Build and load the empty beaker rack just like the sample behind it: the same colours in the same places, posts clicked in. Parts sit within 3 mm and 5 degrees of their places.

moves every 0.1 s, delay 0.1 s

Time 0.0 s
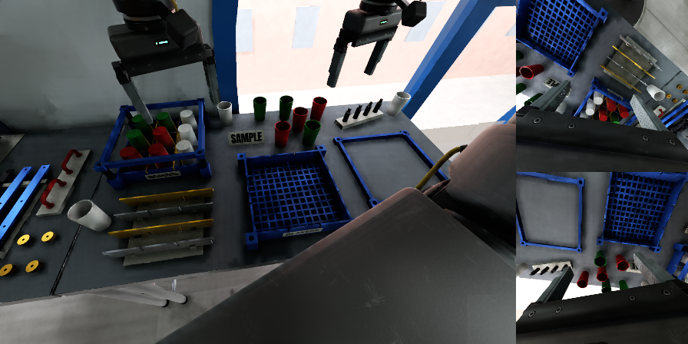C552 R557555366500600500412500452110e595474314 L468550329500600500412500452110e442472264 E471552

hold
R500497500 L500497500
R500490500e500491500 L500490500e500491500
R500482499e500482500 L500482499e500482500
R500476499e499477499 L500476499e500477499
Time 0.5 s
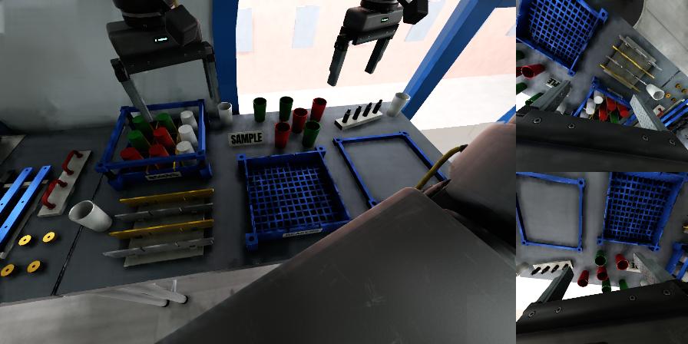C552 R557554366500600500412500452110e595475314 L468550329500600500412500452110e442473264 E471552

R500474499e498477498 L499474499e501477498
R499476500e499478499 L499477500e501479499
R499482500e501481501 L500482500e499480501
R500489500e502485503 L500489500e498484503
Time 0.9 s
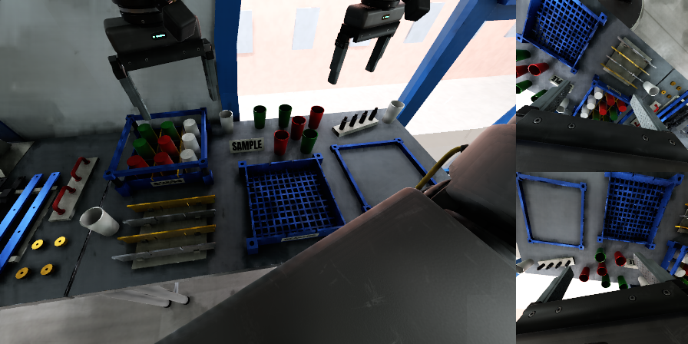C552 R557553366500600500412500452110e595474314 L468549329500600500412500452110e442473263 E471552

hold
L500500500
hold
hold
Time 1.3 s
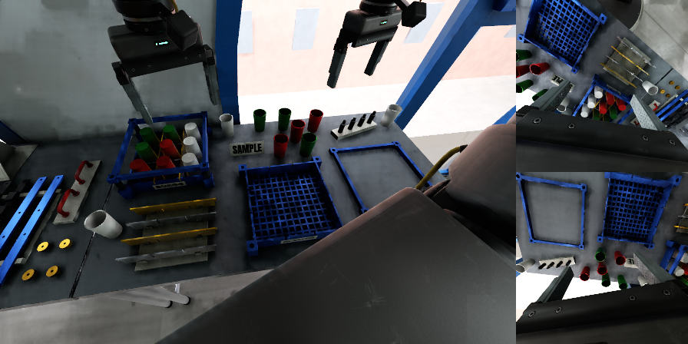C552 R557555366500600500412500452110e595474314 L468551329500600500412500452110e442472264 E471552

hold
B500500502
B500500507
B500500515
R499500500 B500500523
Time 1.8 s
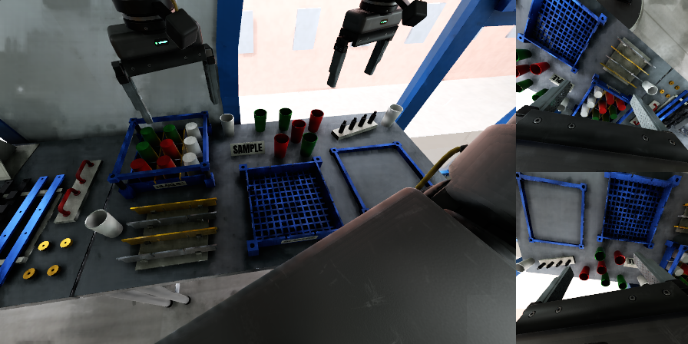C552 R557555366500600500412500452110e595474314 L468550329500600500412500452110e442472264 E471552

R498500500 B500500531
B500500538
R498499500 B500500546
L499500499 B500500552
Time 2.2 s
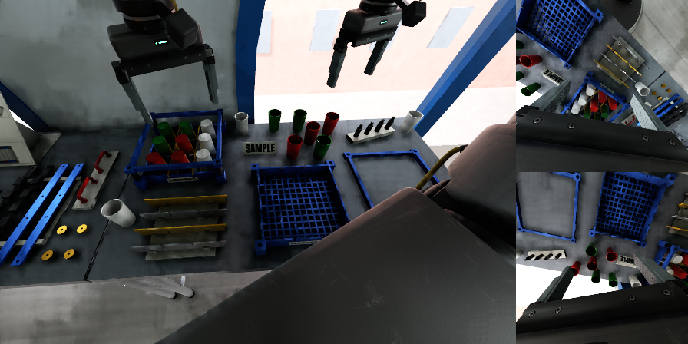C552 R557555366500600500412500452110e595474314 L468550329500600500412500452110e442472264 E471552

B500500558
B500500562
L498499500 B500500568
R499500500 B500500572
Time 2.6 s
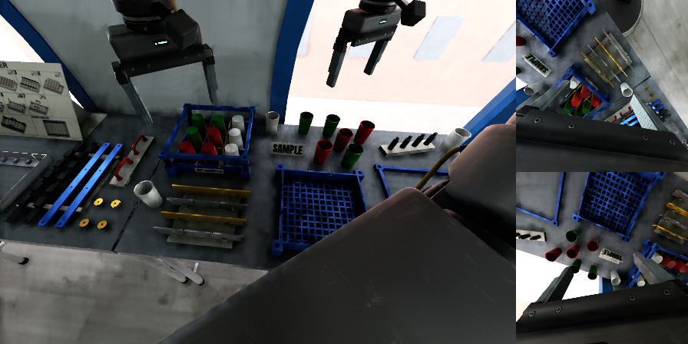C552 R557555366500600500412500452110e595474314 L468550329500600500412500452110e442472264 E471552

L499500499 B500500576
B500500579
R499499499 B500500581
B500500583
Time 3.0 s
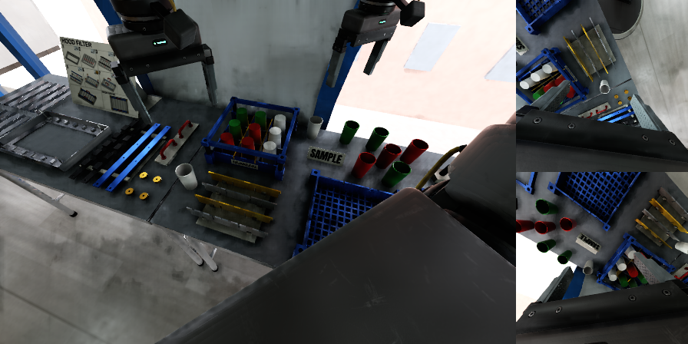C552 R557555366500600500412500452110e595474314 L468550328500600500412500452110e441472264 E471552

B500500583
B500500585
B500500584
B500500581
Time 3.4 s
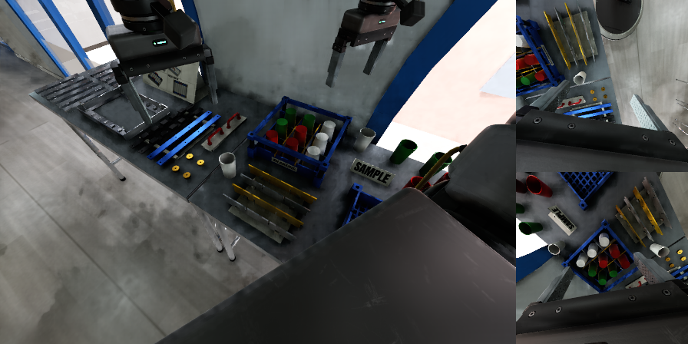C552 R557555366500600500412500452110e595474314 L468550329500600500412500452110e441472264 E471552

B500500579
B500500576
B500500573
B500500569
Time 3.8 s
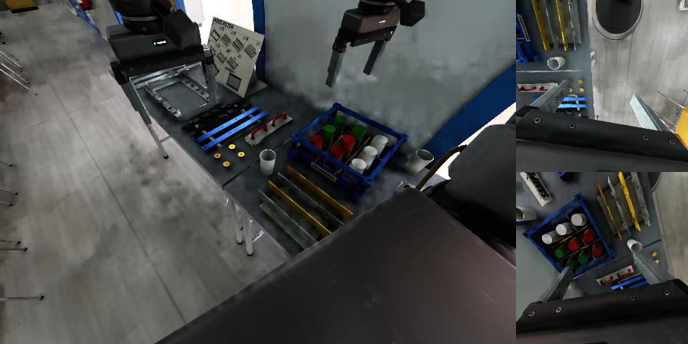C552 R557555366500600500412500452110e595474314 L468550329500600500412500452110e441472264 E471552

B500500565
B500500559
B500500552
R501500499 L501499500 B500500545
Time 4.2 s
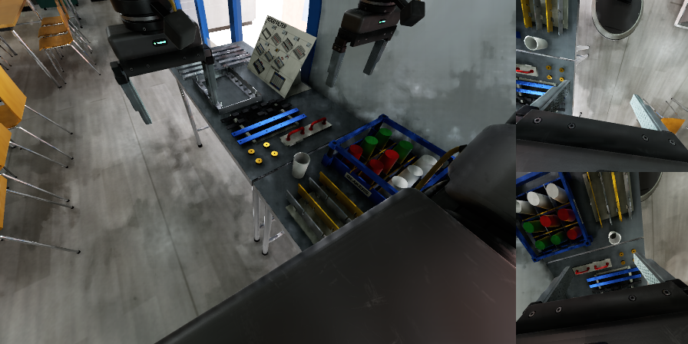C552 R557555366500600500412500452110e595474314 L468550329500600500412500452110e442472264 E471552

B500500539
B500500531
B500500524
R501499500 L501500500 B500500516
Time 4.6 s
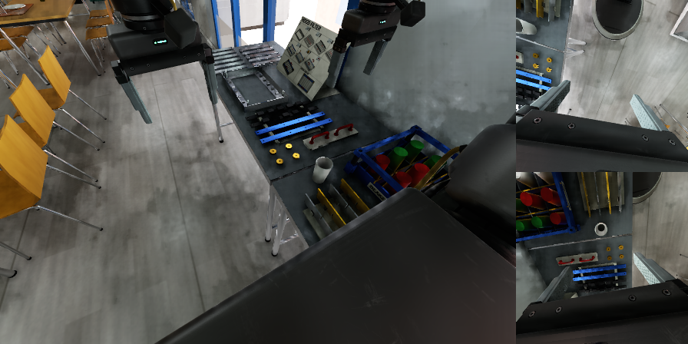C552 R557555366500600500412500452110e595474314 L468550329500600500412500452110e442472264 E471552

R502499499 L502500500 B500500508
R502500499 B497500502
B488500500
B475500499
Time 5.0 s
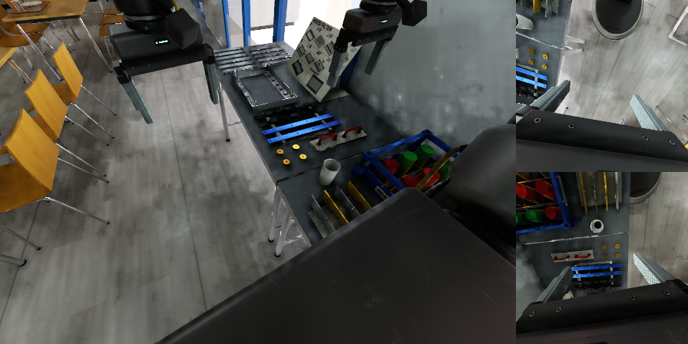C552 R557555366500600500412500452110e596474314 L468550329500600500412500452110e442472264 E471552

B463500499
B454500500
B445500500
B440500500
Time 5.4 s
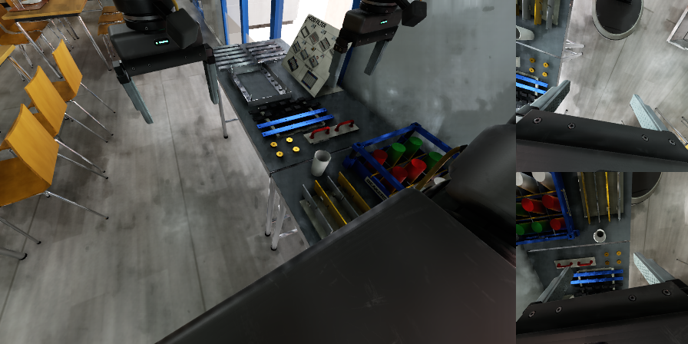C552 R557555366500600500412500452110e595474313 L468551329500600500412500452110e442472263 E471552

B436500500
B436500500
B436500500
B441500501
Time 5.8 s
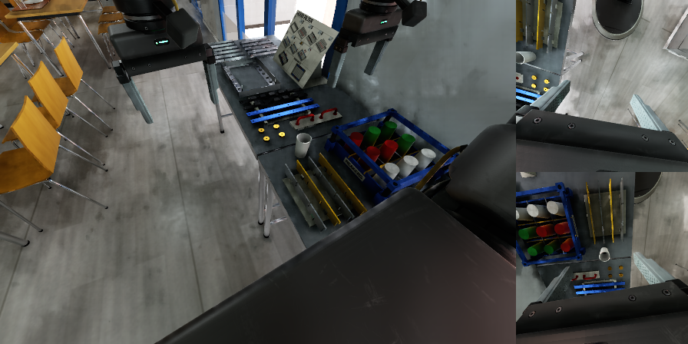C552 R557555366500600500412500452110e595474314 L468550329500600500412500452110e442472264 E471552

B448500501
B457500500
B467500500
B479500500
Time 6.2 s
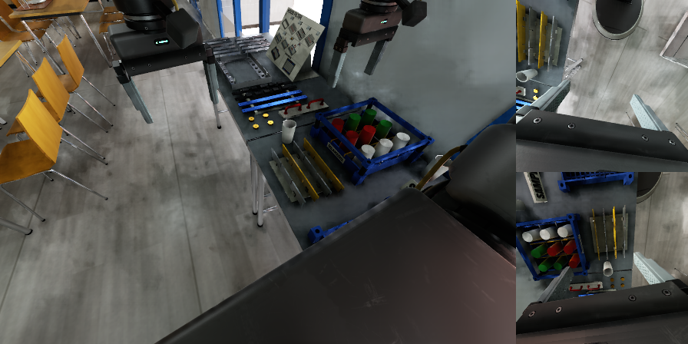C552 R557554366500600500412500452110e595474315 L468550329500600500412500452110e441472265 E471552

hold
B498500496
B500500490
B500500482
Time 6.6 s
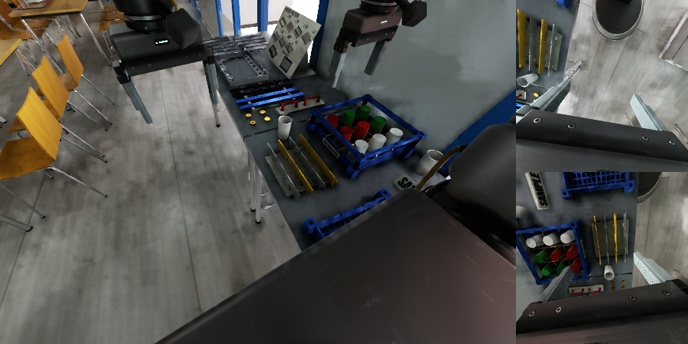C552 R557555366500600500412500452110e595474315 L468550329500600500412500452110e442472264 E471552

B501500474
R503499498 B501500467
B500500460
B500500454
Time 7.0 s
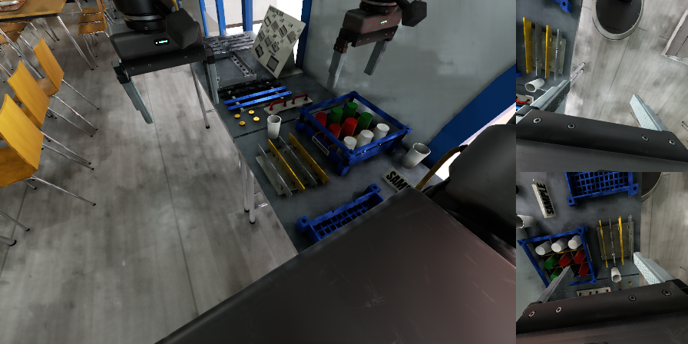C552 R557555366500600500412500452110e595474314 L468550329500600500412500452110e442472264 E471552

R500500500 L500500500 B500500448
R501500499 L501500500 B500500443
B500500437
B500500432
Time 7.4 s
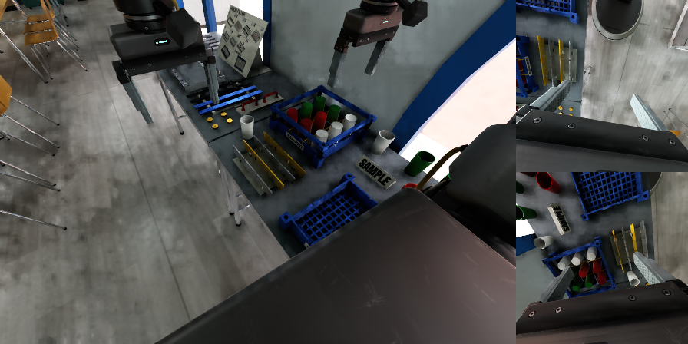C552 R558555366500600500412500452110e596474314 L468550329500600500412500452110e442472264 E471552

B500500428
B500500424
R500499499 B500500422
R501499499 B500500419
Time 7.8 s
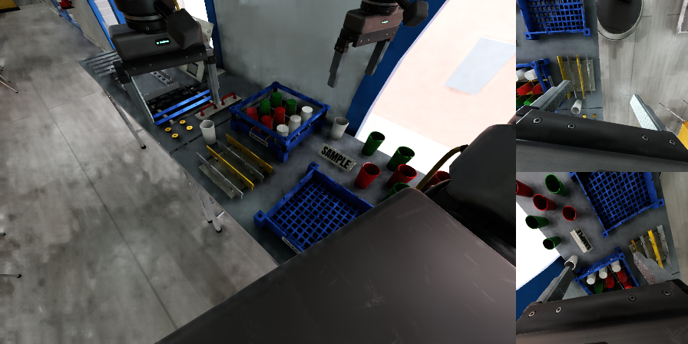C552 R558555366500600500412500452110e596474314 L468550329500600500412500452110e442472264 E471552

L501499499 B500500418
B500500416
B500500415
B500500417
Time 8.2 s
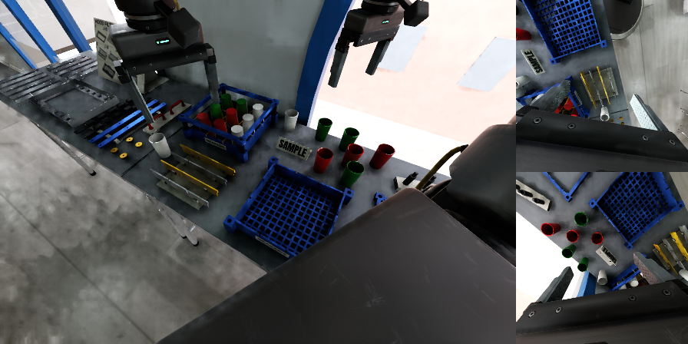C552 R558555366500600500412500452110e596474314 L469550329500600500412500452110e442472264 E471552

B500500417
B500500419
B500500421
B500500423
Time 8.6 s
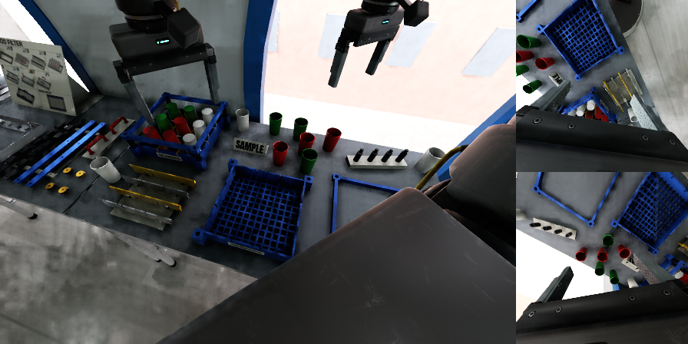C552 R558555366500600500412500452110e596474314 L469550329500600500412500452110e442472264 E471552

B500500426
B500500432
L499500499 B500500436
R498500499 B500500440
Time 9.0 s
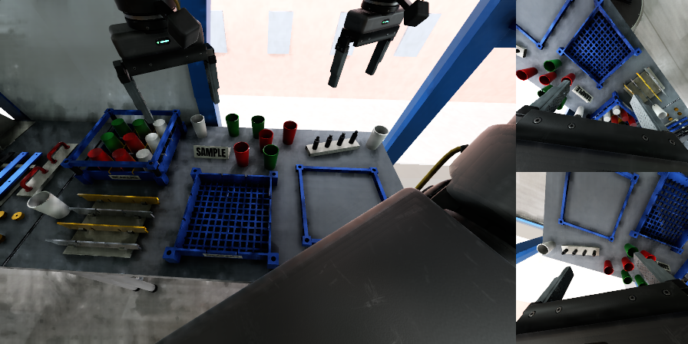C552 R558555366500600500412500452110e595474314 L468550329500600500412500452110e442472264 E471552

B500500446
B500500452
R499499500 B500500459
B500500465
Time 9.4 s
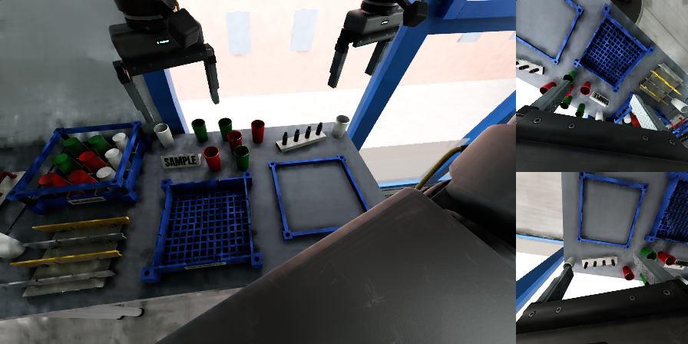C552 R558555366500600500412500452110e596474314 L468550329500600500412500452110e442472264 E471552

L498500499 B500500473
R498500500 B500500480
B500500487
hold
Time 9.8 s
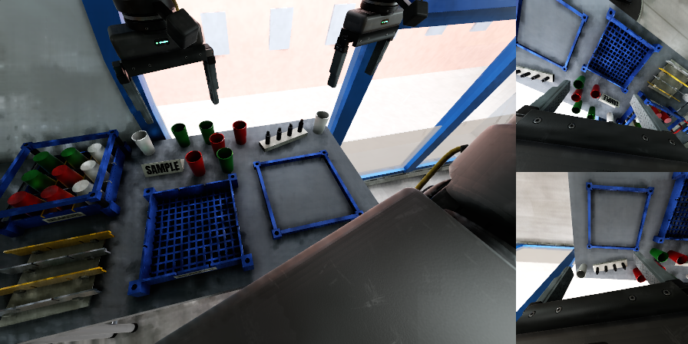C552 R557555366500600500412500452110e595474314 L468550329500600500412500452110e442472264 E471552

L499500500
hold
hold
hold
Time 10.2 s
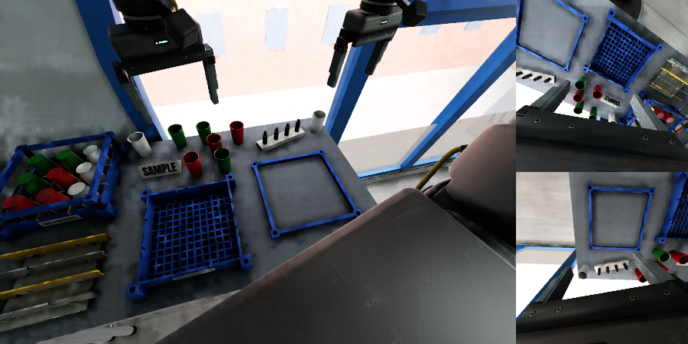C552 R557555366500600500412500452110e595474314 L468550329500600500412500452110e442472264 E471552

hold
E501500
E513502
E533506
E548509
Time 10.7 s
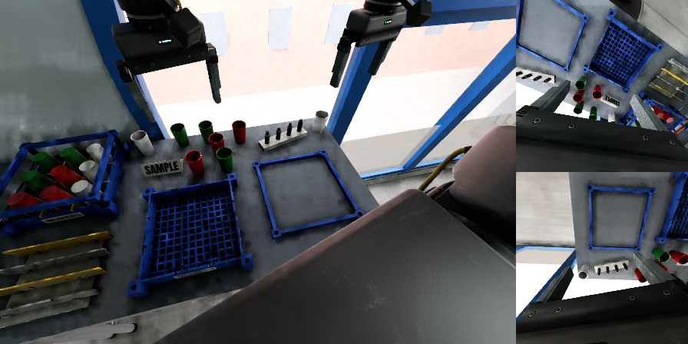C553 R561555365500600500411500454110e597474312 L471550330500600500411500454110e443472266 E473553

E545508
hold
hold
hold
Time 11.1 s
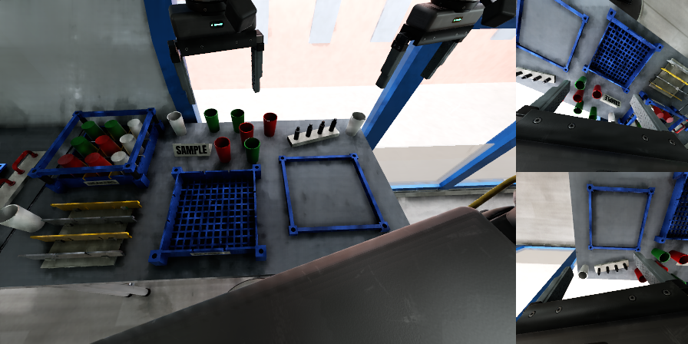C554 R582554353500600500405500470110e609473295 L488550334500600500405500470110e449472276 E482554

hold
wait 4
R502499500
R505498500501499501500
R508498500503499501500
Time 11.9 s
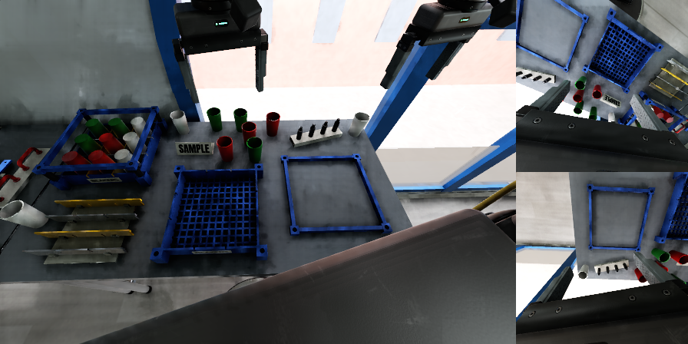C554 R584554353500600500404500471110e610473294 L489550334500600500404500471110e450472276 E483554

R512497500503499502500
R516496500504498502500
R519496501505497503500
R521497500506497503500
